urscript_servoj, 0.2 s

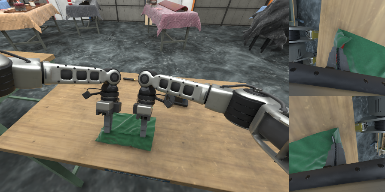R joints 71 7 -85 69 102 -98 -20, 372 20 902, -54 7 -84, -83 10 55, 2. L joints 89 27 -114 80 117 -91 -50, 385 162 899, -55 7 -83, 83 -10 -56, 5. Torso joints 449. Base. Camera 124 4 1327, 73 3 -68, 5 -100 0
servoj([1.2318, 0.1204, -1.4785, 1.1982, 1.7821, -1.7021, -0.3539]) # right
rq_move(251) # right
servoj([1.5548, 0.4793, -1.9908, 1.4008, 2.0365, -1.5853, -0.8661]) # left
rq_move(244) # left
set_torso([0.449])
set_base([0.000, 0.000, 0.0000])

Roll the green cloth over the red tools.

servoj([1.2158, 0.0811, -1.4736, 1.0762, 1.8082, -1.7410, -0.4285]) # right
rq_move(255) # right
servoj([1.5189, 0.4301, -1.9869, 1.2895, 2.0677, -1.6457, -0.9188]) # left
rq_move(246) # left
